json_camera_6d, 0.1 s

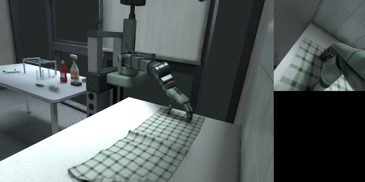R 203 117 886, -6 95 30, 79 22 -57, 94, tips 14 -8 124, 21 101 126, 3 102 125, -12 101 122. Camera 1292, 7 -95 -30
{"arm": {"position": [0.203, 0.117, 0.886], "rotation": [0.605, -0.202, 0.770, 0.794, 0.225, -0.565], "gripper": 0.094, "thumb": [0.014, -0.008, 0.124], "index": [0.021, 0.101, 0.126], "middle": [0.003, 0.102, 0.125], "ring": [-0.012, 0.101, 0.122]}}

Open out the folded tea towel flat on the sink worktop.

{"arm": {"position": [0.213, 0.114, 0.906], "rotation": [0.607, -0.204, 0.768, 0.793, 0.227, -0.566], "gripper": 0.093, "thumb": [0.015, -0.007, 0.125], "index": [0.021, 0.101, 0.126], "middle": [0.004, 0.101, 0.126], "ring": [-0.012, 0.101, 0.122]}}
